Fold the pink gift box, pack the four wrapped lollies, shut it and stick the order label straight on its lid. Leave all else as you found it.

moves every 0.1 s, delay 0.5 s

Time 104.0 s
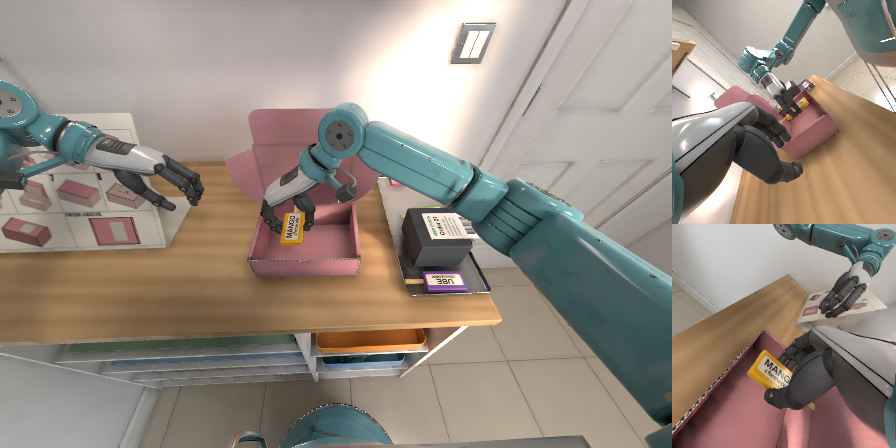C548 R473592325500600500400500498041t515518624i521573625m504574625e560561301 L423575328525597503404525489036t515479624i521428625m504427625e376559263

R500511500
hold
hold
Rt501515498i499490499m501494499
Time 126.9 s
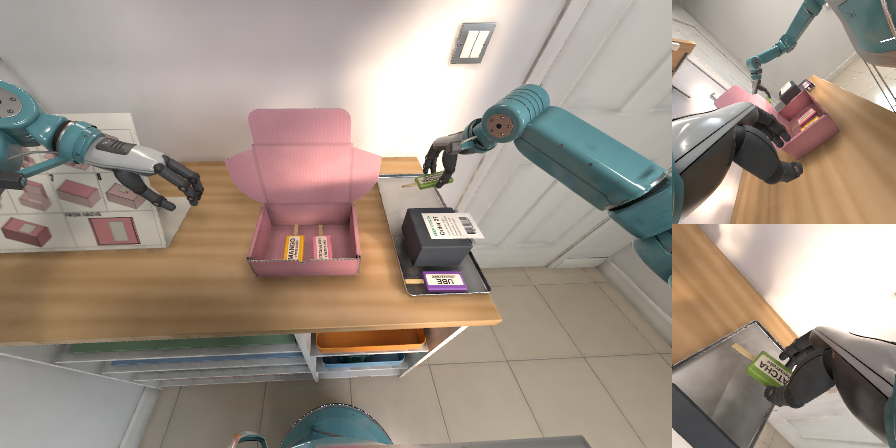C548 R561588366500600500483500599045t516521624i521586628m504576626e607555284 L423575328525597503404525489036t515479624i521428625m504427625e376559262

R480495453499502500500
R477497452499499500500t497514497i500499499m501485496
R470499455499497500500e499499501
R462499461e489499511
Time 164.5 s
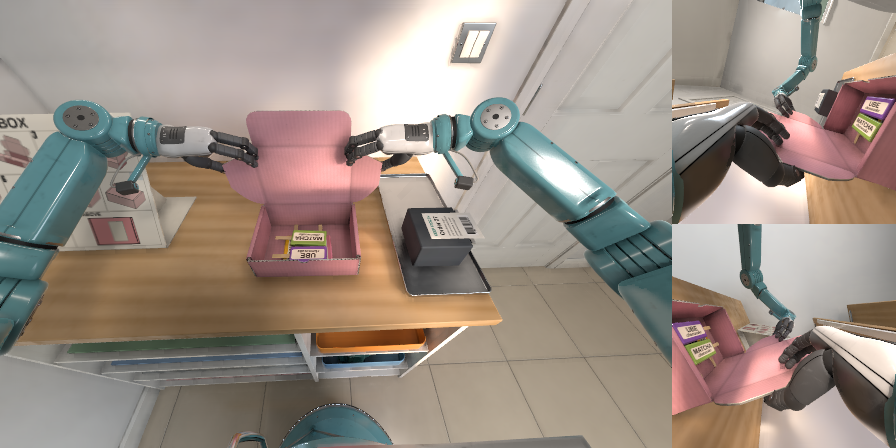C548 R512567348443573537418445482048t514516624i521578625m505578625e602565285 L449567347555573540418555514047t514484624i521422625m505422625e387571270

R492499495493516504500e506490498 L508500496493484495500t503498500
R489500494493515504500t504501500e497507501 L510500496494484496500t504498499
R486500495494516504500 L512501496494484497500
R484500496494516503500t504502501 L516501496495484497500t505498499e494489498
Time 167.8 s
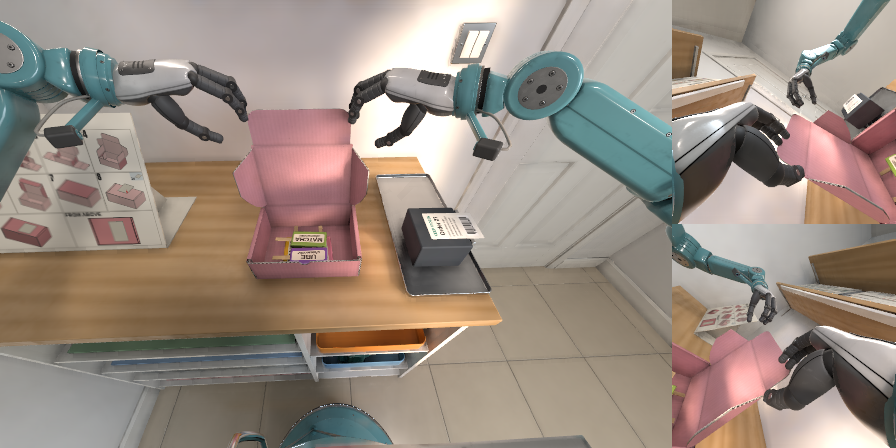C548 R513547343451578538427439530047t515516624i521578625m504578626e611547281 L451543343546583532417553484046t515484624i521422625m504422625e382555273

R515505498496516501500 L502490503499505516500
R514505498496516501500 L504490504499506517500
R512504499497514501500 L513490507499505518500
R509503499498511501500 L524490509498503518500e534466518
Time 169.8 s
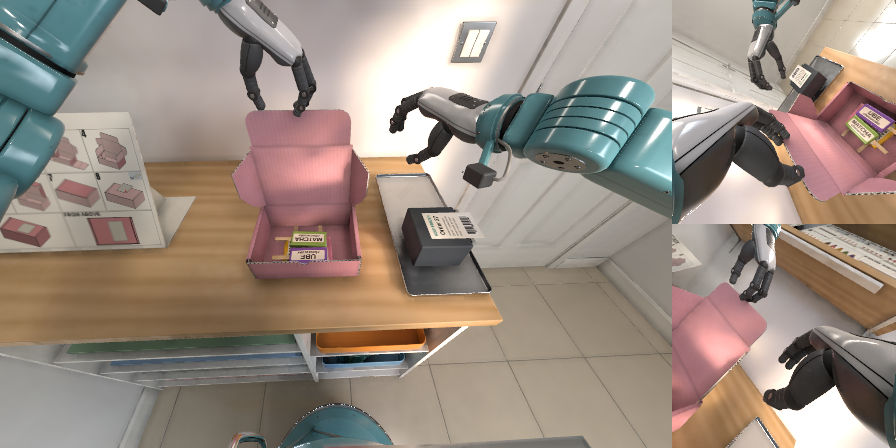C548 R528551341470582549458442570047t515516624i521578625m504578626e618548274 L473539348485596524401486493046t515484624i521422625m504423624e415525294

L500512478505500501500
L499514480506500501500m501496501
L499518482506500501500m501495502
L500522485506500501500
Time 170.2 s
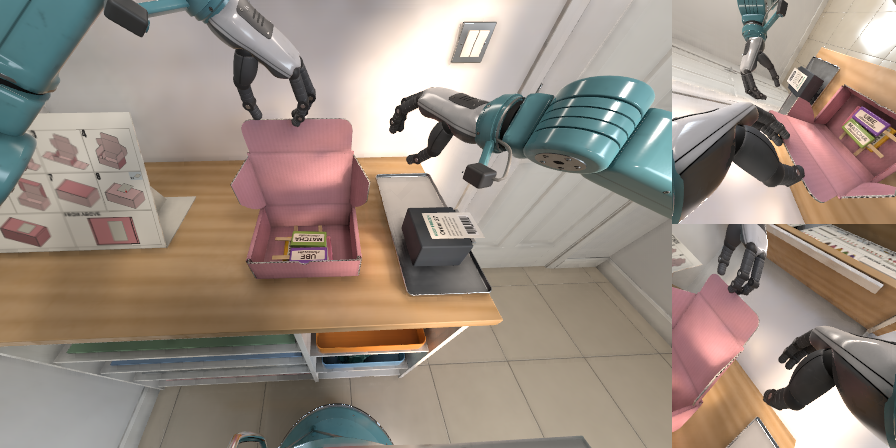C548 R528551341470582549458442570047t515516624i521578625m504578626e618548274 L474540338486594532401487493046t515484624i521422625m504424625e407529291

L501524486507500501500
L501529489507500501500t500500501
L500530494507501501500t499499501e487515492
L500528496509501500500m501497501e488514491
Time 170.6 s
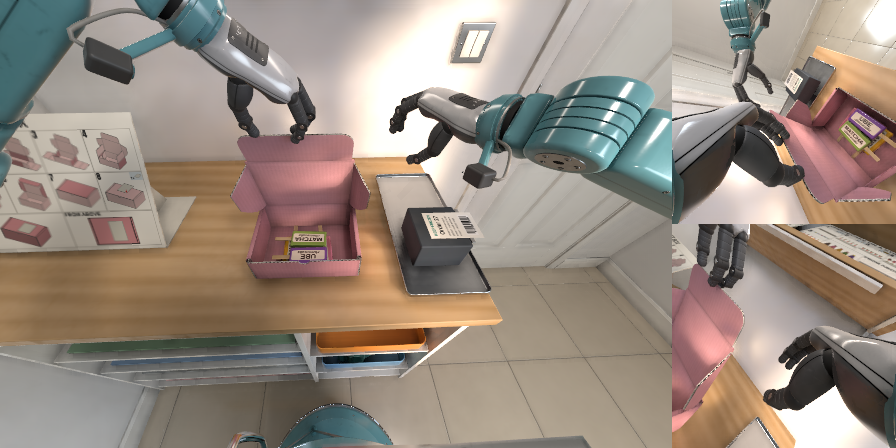C548 R528551341470582549458442570047t515516624i521578625m504578626e618548274 L474544330485590542401488491047t515484624i521422625m504422625e400533288

L499527499510501500500
L499528504509500501500i498499500
L500525510509500501500
L501521513509500501500i497500501m502498502
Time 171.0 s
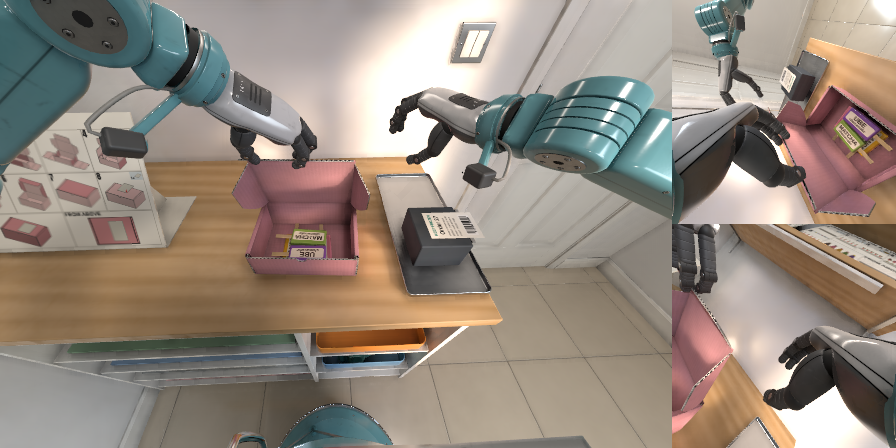C548 R528551341470582549458442570047t515516624i521578625m504578626e618548274 L474553325484584552401488489047t516485624i522423625m503423625e395538285

L500515510507500501500
L500508507i499500500
L500495501497500501500
L500481496493500500500m501498500
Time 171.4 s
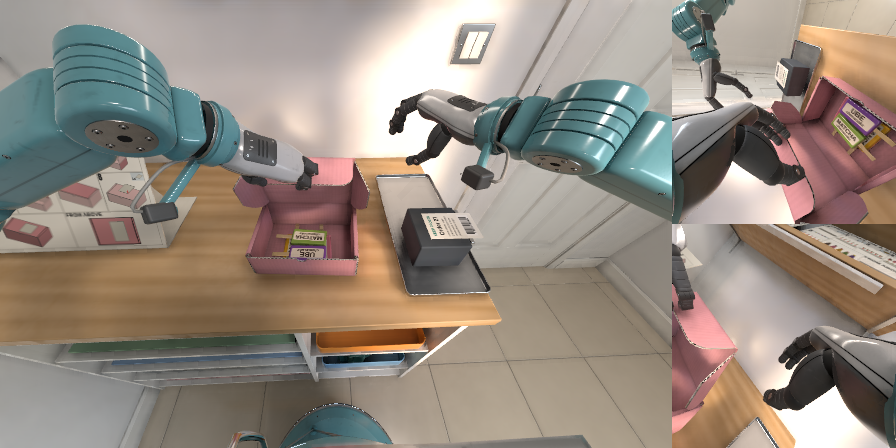C548 R528552342470582549458442570047t515516624i521578625m504578626e618548274 L474563326485575565401490488047t515484625i522422625m504422625e391545282

L500470492489500500500i501500500
L500464489487500500500m500499500
L500466489487500500500m500500499
L500473491489500500500m499501499
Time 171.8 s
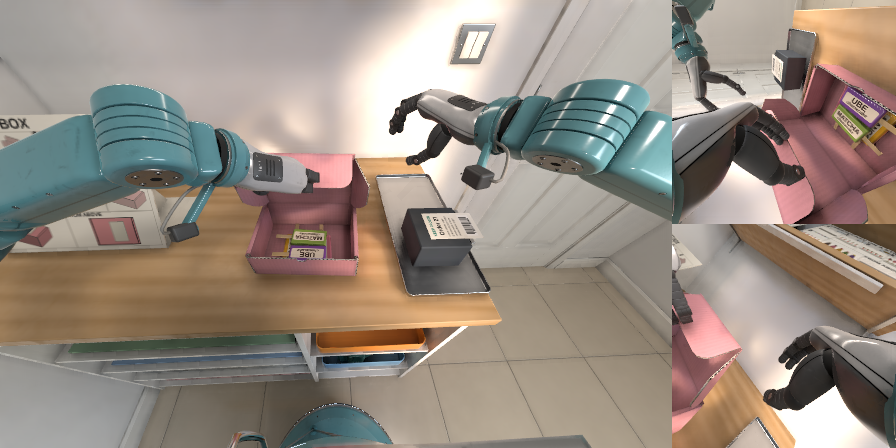C548 R528552342471582549458442570047t515516624i521578625m504578626e618548274 L474565328484571568401490488047t515484625i520422626m505421627e391547282

L500483495493500500500m499502499
L500490498496499500500
L500496499
hold
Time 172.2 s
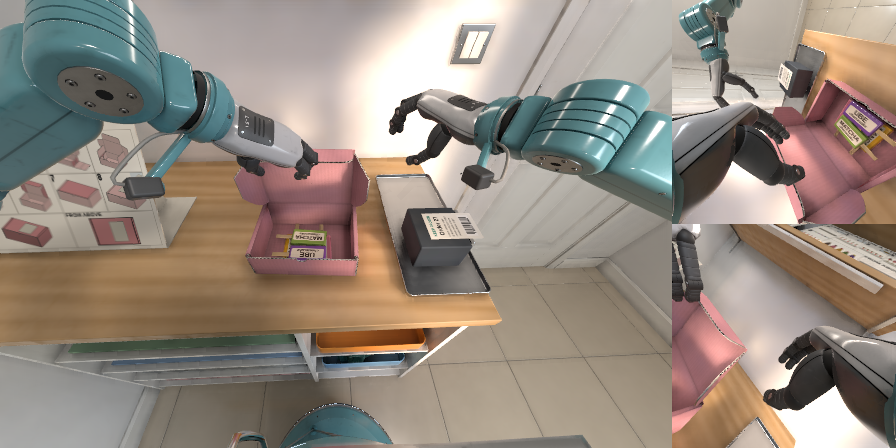C548 R528552342470582550458442570047t515516624i521578625m504578626e617548274 L474552324485582555401489490048t515484625i521422626m505420626e394538285

L500500500
hold
L499500500
L489498503499499494500
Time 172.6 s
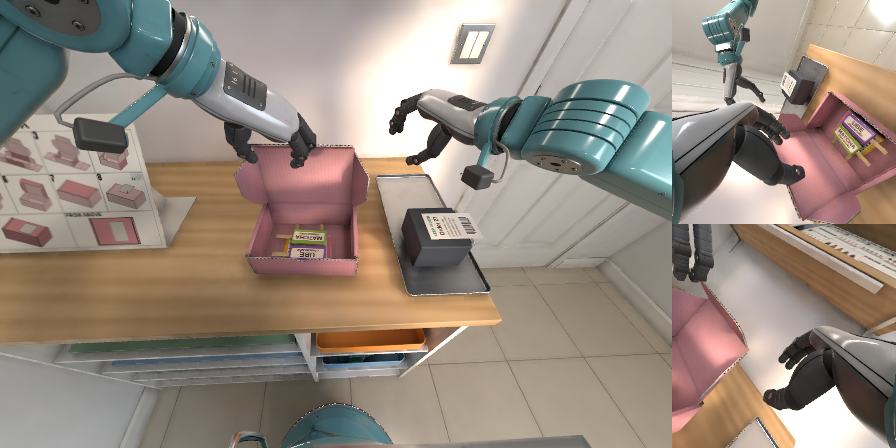C548 R528552342470582549458442570047t515516624i521578625m504578626e618548274 L474547322484586549401488490047t515484625i521422626m504422625e396534286

L477495506497498487500
L469494508497497482500
L468495509497497481500
R500501500 L468495509496497482500
R500502501 L469495509496496483500
R499505503500501499500 L471499510497494483500
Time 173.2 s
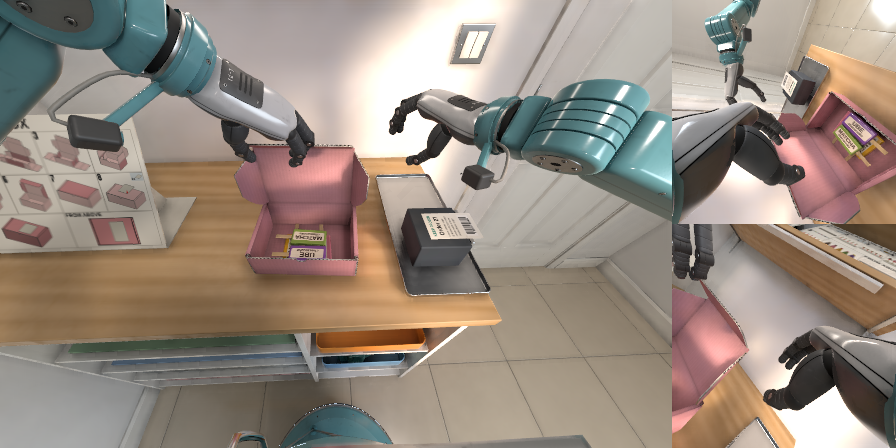C548 R528552342470582549458442570047t515516624i521578625m504578626e617548274 L471546322489587548401494489047t515484625i521422626m504422625e390537282

R498509505500503499500 L475503513497492484500e482511475
R497514507500504500500 L480508515497489486500
R497517508500504500500 L484513517498487488500
R498513507500503500500 L487517518498485490500
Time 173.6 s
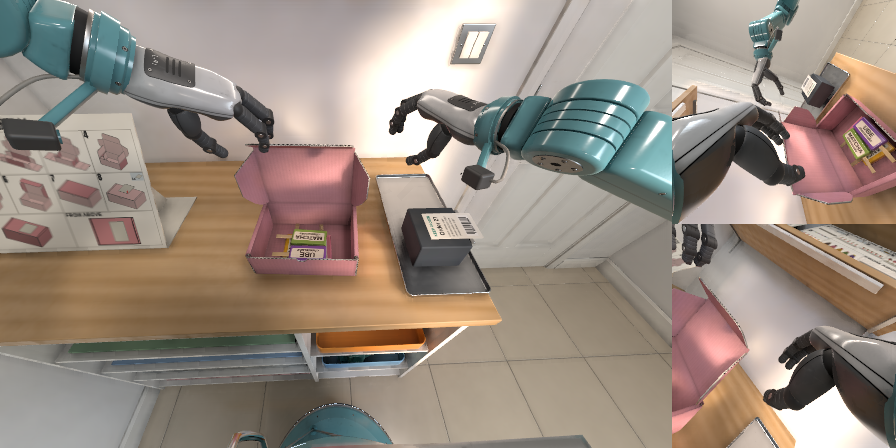C548 R528552342470582549458442570047t515516624i521578625m504578626e617548274 L459544326511590543403519484047t515484625i521422626m504422625e379545271

R498508504500502500500 L488520519498484491500
R499505503 L489521519498483491500
R499505503500501500500 L489521519498483491500
R499505504500501500500 L490520518498484491500
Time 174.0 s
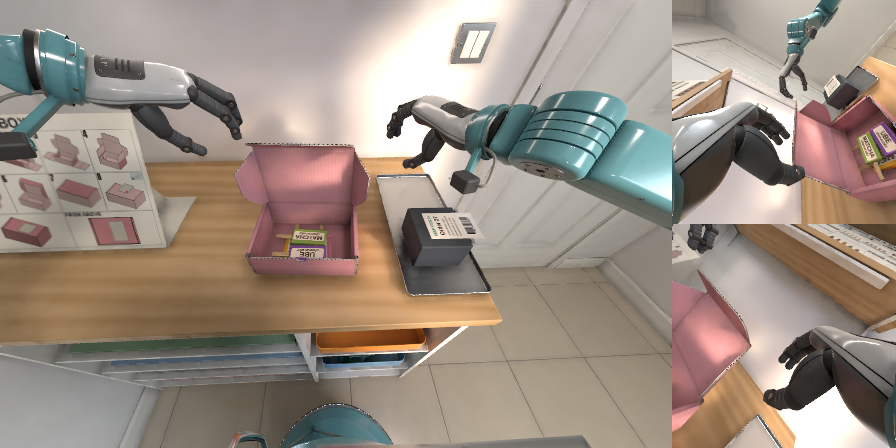C548 R527556344473582551461443572047t515516624i521578625m504578626e615551276 L449545331525587542413539470047t515484625i521422626m504422625e373549261

R499505503500501500500 L490520518498484492500
R498506503500502500500 L490520518498484492500
R497509504500502500500 L492520518498484491500
R489512506500503500500e489506510 L501518516499486492500
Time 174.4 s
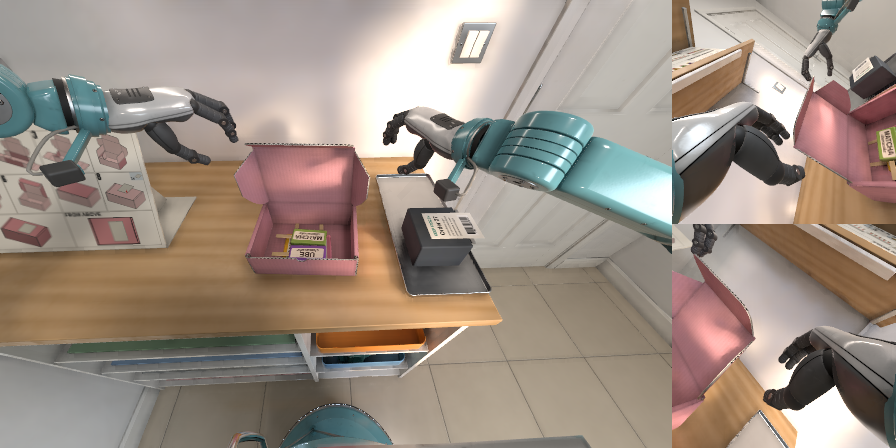C548 R527560346474582551463443573047t515516624i521578625m504578626e614553277 L444553340527585545429549450047t515484625i521422626m504422625e371553256

R478513507500503500500 L513514512499489494500
R471508506 L523508506499493497500
R469504502 L528502501
R472501498500499500500 L528500497500501500500
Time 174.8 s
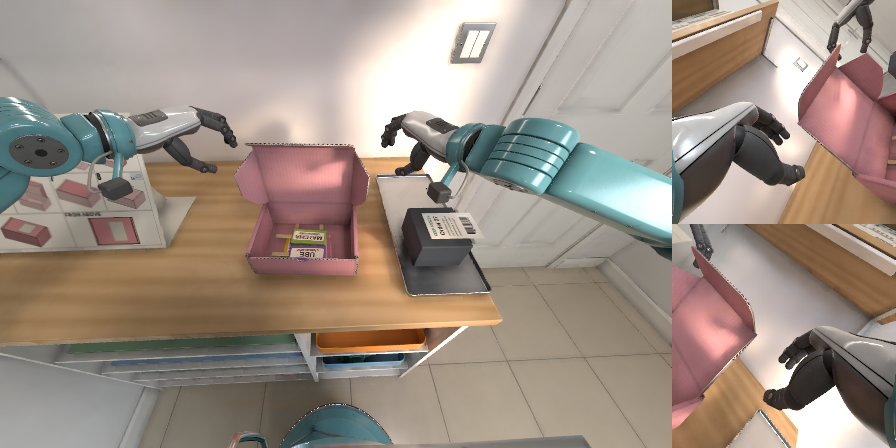C548 R526562347475582552464443574047t515516624i521578625m504578626e613555278 L440562348527583549449555434047t515484625i521422626m504422625e371558255

R475501495500496500500 L524500495500504500500
R481502491500491500500 L518502490500509500500
R486503486500486500500 L513504484500515500500
R490506481500483500500t501500500e514496491 L509506481500517500500
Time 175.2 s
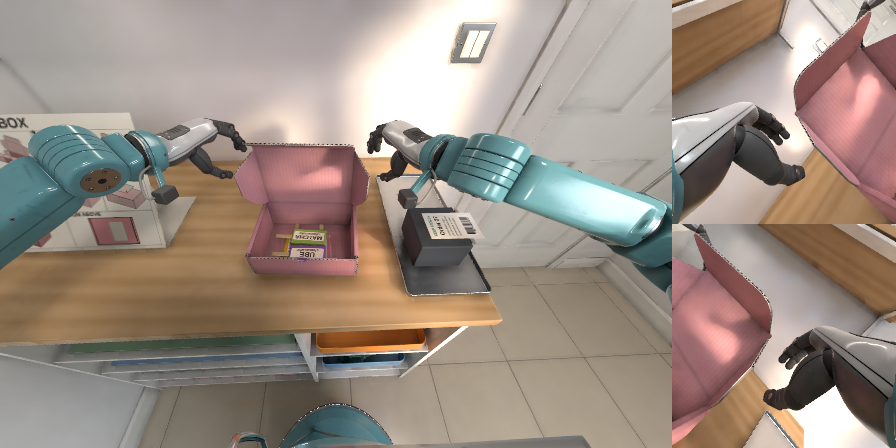C548 R516567350477582552467443575047t515516624i521578625m504578626e603559286 L446567352526582551463557427047t515484625i521422626m504422625e377565261

R492508480500483501500 L508508481500517500500
R495510482500484501500 L505510482500516500500
R497513484500486500500t503500500 L503512483500514500500t502500500
R498513485500488500500 L501513484500512499500t503500500
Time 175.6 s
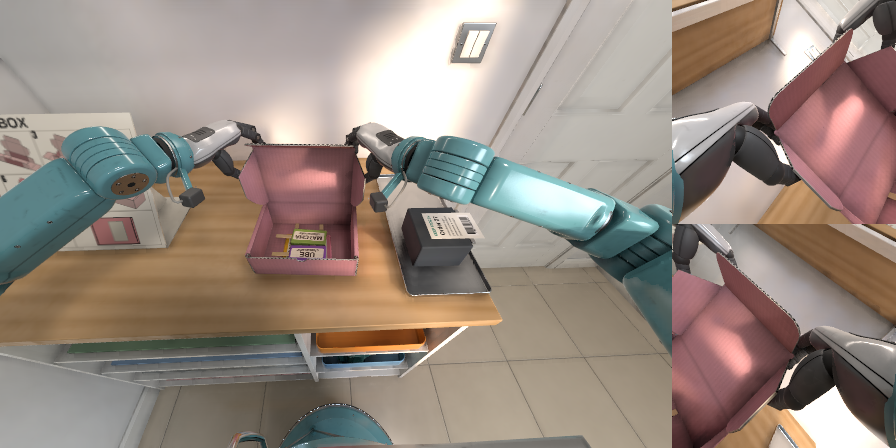C548 R507567347473582550460443572047t514516624i521578625m504578626e600560288 L456567348531582548456557430047t514484625i521422626m504422625e378565262

R499514486499489500500t503501500 L501515485500511499500
R500516487499490501500i501499501 L500516486500510500500
R499517488500492501500 L500517488499508500500t502499499e497502493
R499515491500494500500 L501515491499506500500t502499499
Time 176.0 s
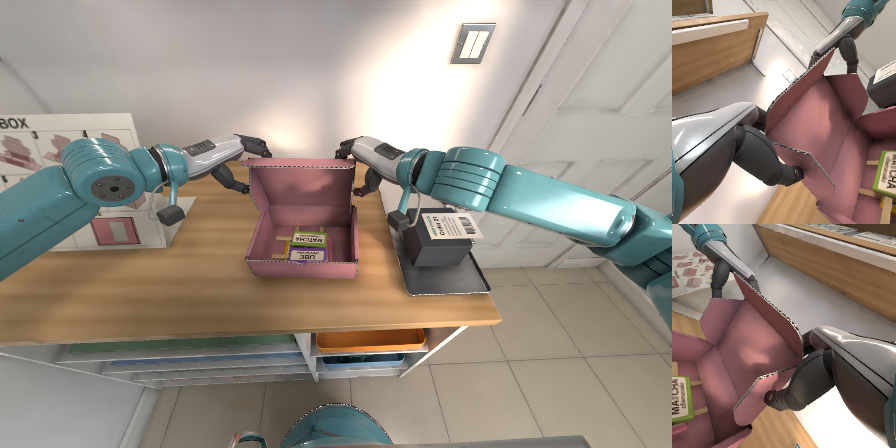C548 R503571339461582542444443560048t514515624i521578625m504578626e606559284 L459571340541582540441557443047t514484625i521422626m504422625e374562258

R498511493500496500500 L501512494500504500500i500502499
R499508496500498500500t501501501 L501507496500503500500
R499505498500499500500 L500504498
Ri500499499 L500502499
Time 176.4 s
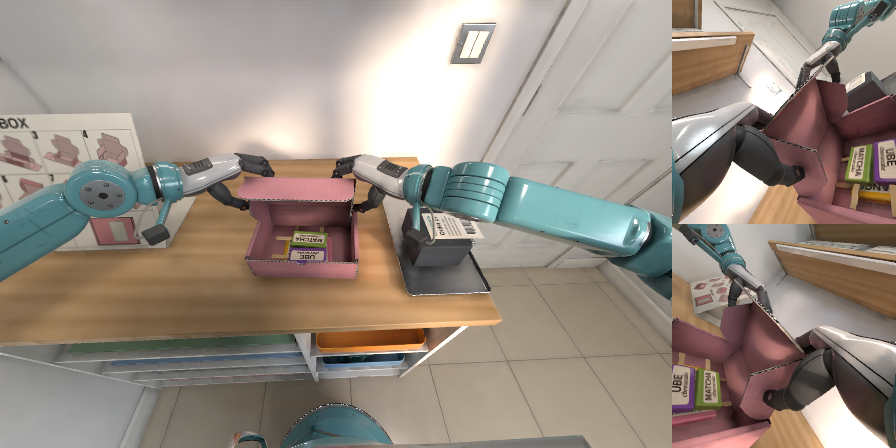C548 R503577333455582535436443551048t516515624i521579626m504578626e609560280 L459577334547582533433558453048t515485625i521421626m504422625e372563254

Rt501502500 Lt502498501
hold
Lt501498501i500501501
Ri499498500
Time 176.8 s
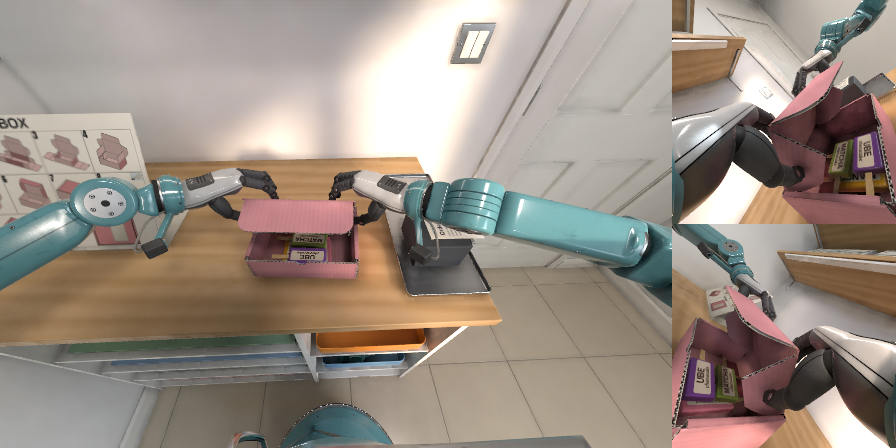C548 R503581330453582533433442547048t516515625i522578626m504578626e610561279 L459581331549582530431557457048t515485624i521422625m504422625e372564254

R500499500t500500499i499500500m500501499 L501501501
R503491499t500494499i499506500m500507499 L502506505496498506500
R508479497t500486499i500514500m500512500 L502512511490495513500i501501500
R507473495498501498500t501480499i500517500m500516500 L502514514488493517500
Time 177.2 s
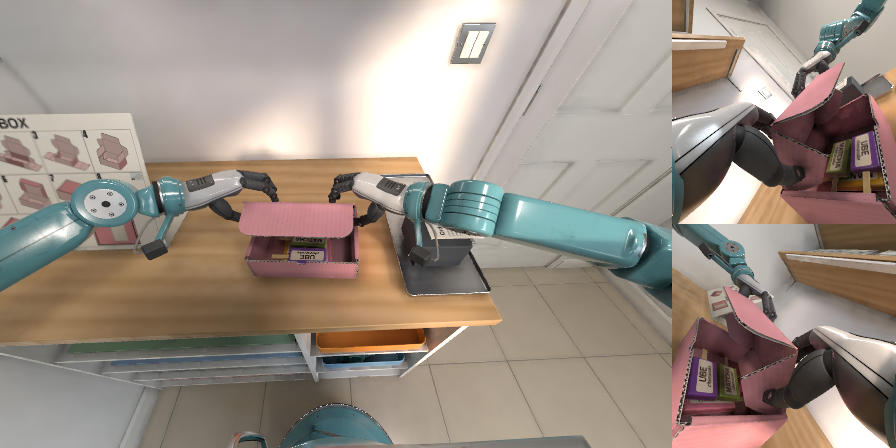C548 R502582330453582533433443547047t516516625i521578625m504578626e610561279 L459582331549582530431557457047t516484624i521422625m504422625e372564253

R501475494494504495500t500483499i501514500m500514500 L502514514488493518500t500499499
R493480493490508492500t500492500e486477519 L501511510492495513500i500503499
R487485493488511489500 L500506505496497506500i500504499
R483487493486513487500t500501501 L500504501
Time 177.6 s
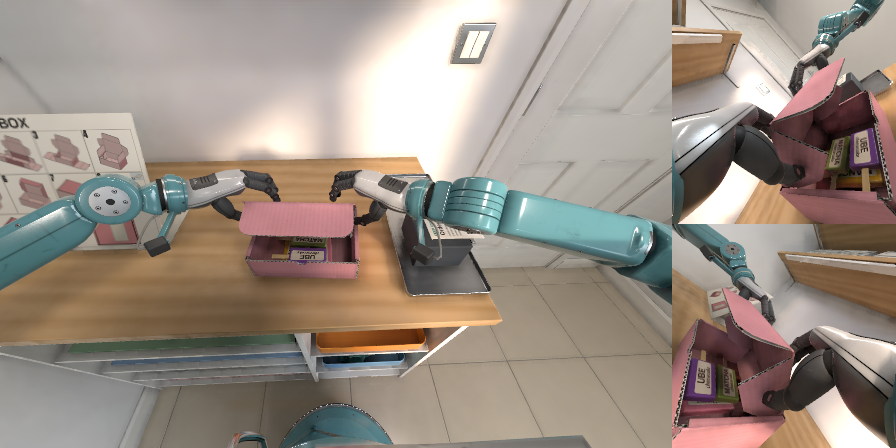C548 R504577329453582533433443547061t515509624i520585625m504585625e611558279 L460584333541588526427548451048t516484625i521421626m504422625e374562258

R482488494486514486500 Lt500498500i500505500
R482489494486514486500 L500503499t499498500
R482490493486514487500 L500503499499501501500t500497500i500503500m500501500
R482493492486515488500 L500503499499501502500t500493500i499504500m500502500
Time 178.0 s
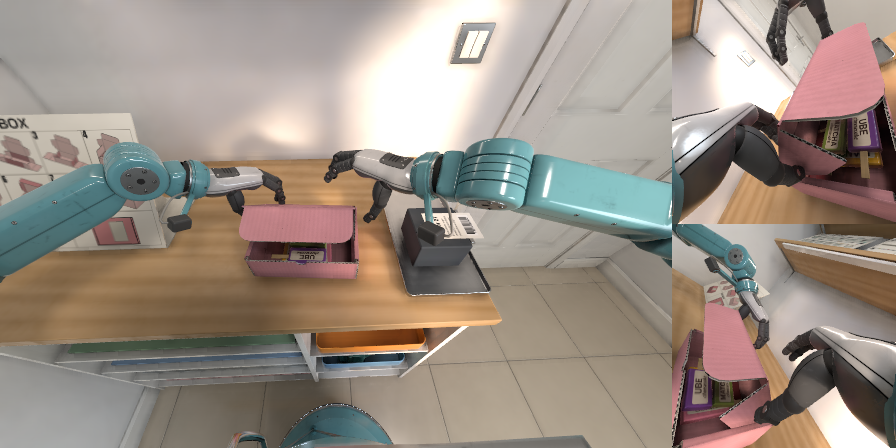C548 R502569326466590527433457561090t515494624i521599625m504598625e606549286 L459588337523596518425529441049t516485624i522420625m504422625e378560266

R481497492487516489500
R478505493489518492500 L500503499499500501500i500505500
R475511494491520495500e454488507 Lt500497500
R474516495492522497500e455494505 Lt500499500i501504500
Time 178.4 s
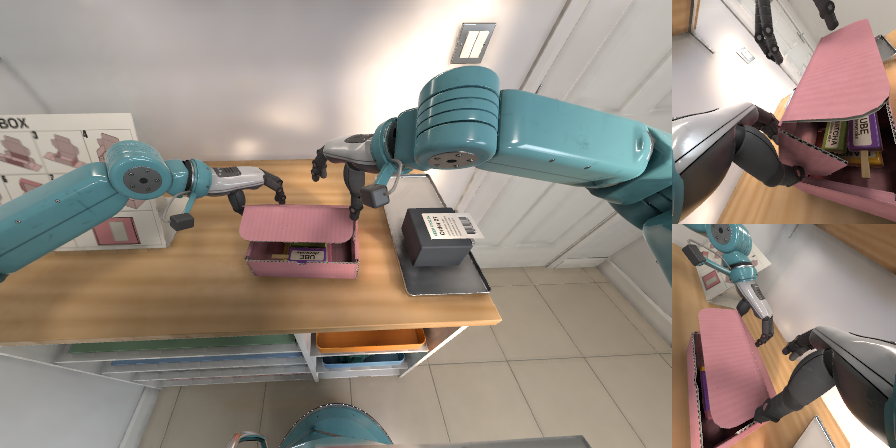C548 R495565323488599511442484580089t515495624i521599625m504599625e588537298 L459588337522596517425528440048t515484624i521420625m504422625e379560266

R475518495494522497500 Lt500500499i500503500m500499500
R482521497496516498500 Lt500501500i500502500
R490521500499509500500 L500502500499501501500
R496517501 L499498506499506501500
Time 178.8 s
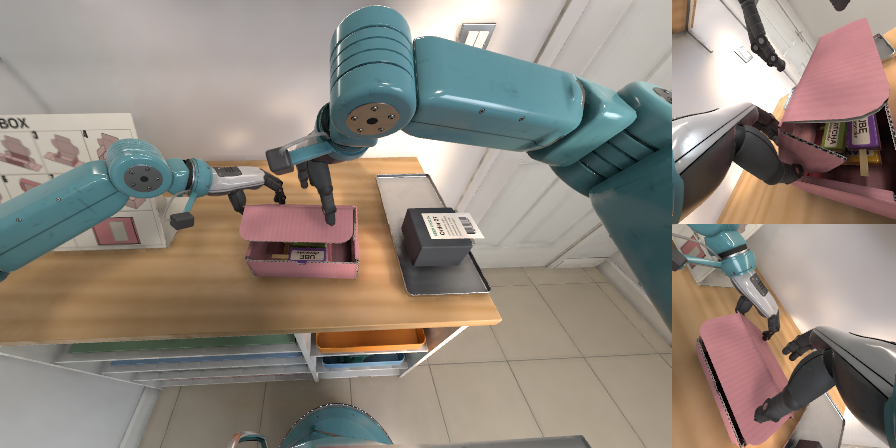C548 R487566319501600495464505593089t515495625i521599625m504599625e568530303 L459588337521596517425527440045t515482624i521420625m504424625e379560267

R499511501501501500500 L497493515499513501500t501498500
L497489523499519502500
R500503501 L500489527499522502500t500501500i500501500m500499500
Rt500501500 L512495528499523503500
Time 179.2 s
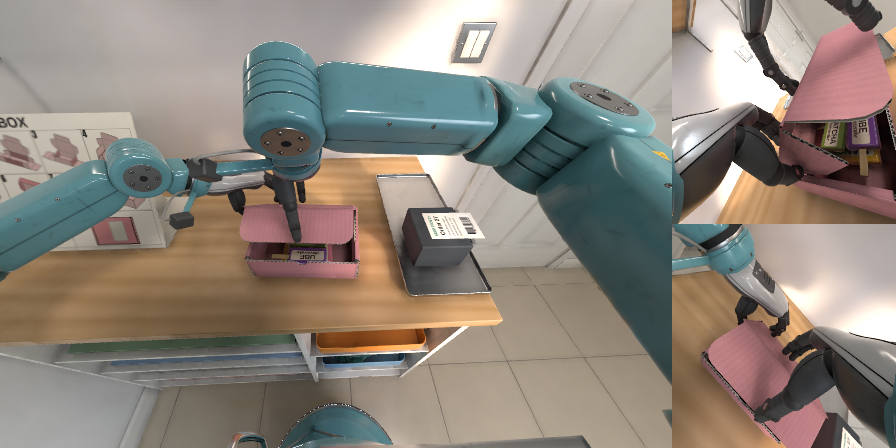C548 R479574317502599488488512599089t515495625i521599625m504599625e555532303 L459588337521596516424526440048t515484624i521419625m504423625e379560267

R500502500i500499500 L524503528499523505500
L531512524499521506500
Rt500502500 L532519518500517505500
L527526508500510503500
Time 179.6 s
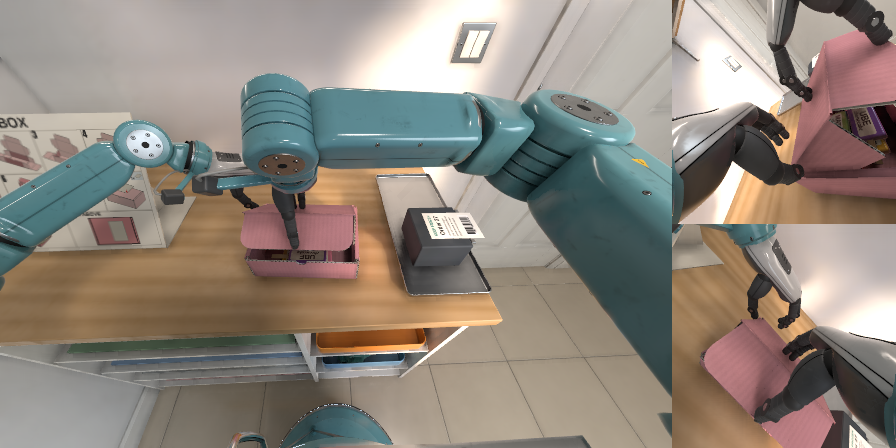C548 R479577318502599489489511599090t515494624i521599625m504599625e554533304 L458584345522597509411524460045t515482624i521421625m504423625e387559276

Ri499499501 L521530499500504502500e517508504
L513525492
R500503501501500501500i500498501 L507515489
R500509505506500501500t499501500 L502507492
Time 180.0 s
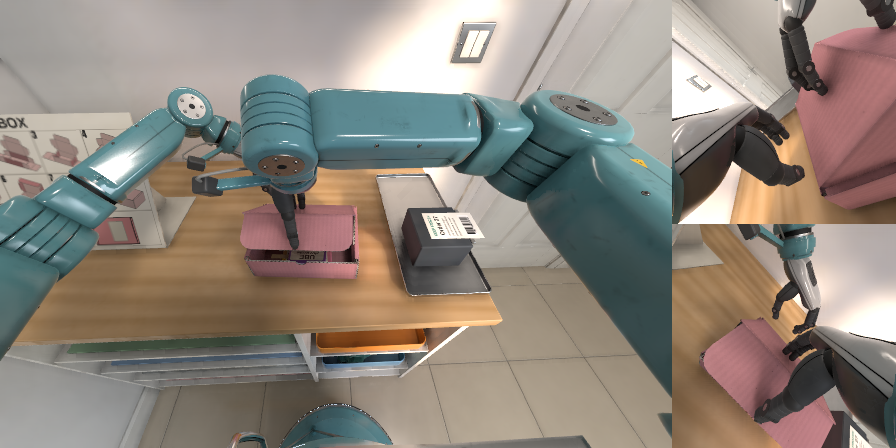C548 R478577318502599489489511599090t515494624i521599625m504599625e554533303 L470589354517599501402517489047t515484624i521422625m504422625e409557291

R501516509512500501500
R501518512511500501500
R501517514507499501500t500503501 Lt503500500
R501517511507499501500i500499500 Lt504500500
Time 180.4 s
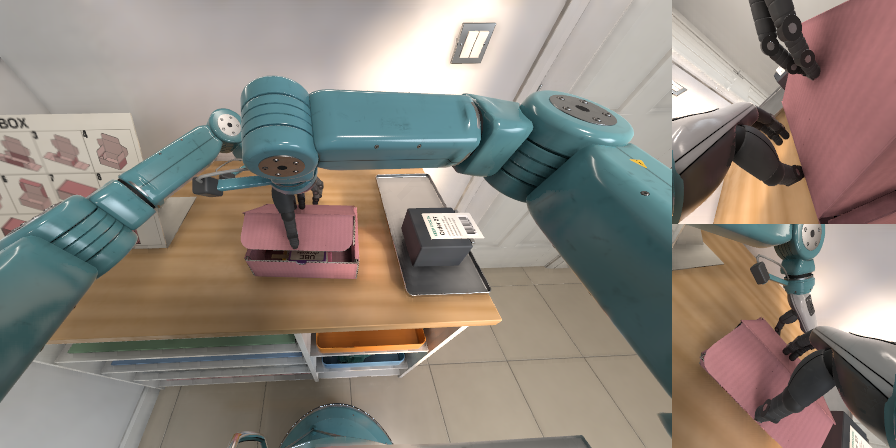C548 R478577318501599490489510599089t515495624i521599626m504599625e554534304 L477599352515599501401515493047t515484624i521422625m504422625e412561291

R501517505509500501500
R501514498507500500500 Lt505500500
R500510494504500500500t500505501
R500507494 Lt506500501
